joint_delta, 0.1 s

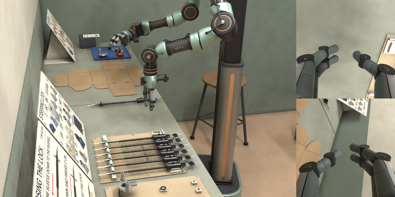R joints 0 1 75 85 -60 -108, 508 -40 199, 47 86 -21, -1 24 97, 16, tips 0 -17 145, 12 16 147, -12 16 147. L joints -26 36 99 34 -72 -66, 278 416 77, 0 0 -100, -31 95 0, 27, tips 0 23 145, 12 -22 147, -12 -21 147. Torso joints 931. Base. Camera 174 1969 804, 7 -91 -41, -100 -8 1

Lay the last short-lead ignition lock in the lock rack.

R500500499501500500499t500499500i500500500m500500500 L536397525404433495500t500500500i500501500m500501500 B500500500
